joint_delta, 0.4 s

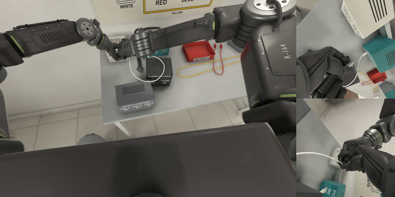R joints 96 23 -108 108 38 -50 27, 549 29 155, 56 -20 -80, 34 94 0, 0, tips 13 36 105, 14 44 106, 5 38 54, -8 36 47, -19 35 43. L joints 90 36 -105 86 123 -45 134, 575 30 151, 16 -96 -23, 10 -21 97, 3, tips 13 -32 105, 20 -48 106, 4 -47 105, -8 -33 50, -18 -33 45. Torso joints 730. Base. Head -7 64. Camera 116 -7 558, 43 -5 -90, -12 -99 0

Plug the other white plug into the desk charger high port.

R501504500503500500499508t500489499i499510500m500500507r500498506l501498506 L500500500500500500500497t502478490i498511496m500509496r499499498l500499499 B500500500
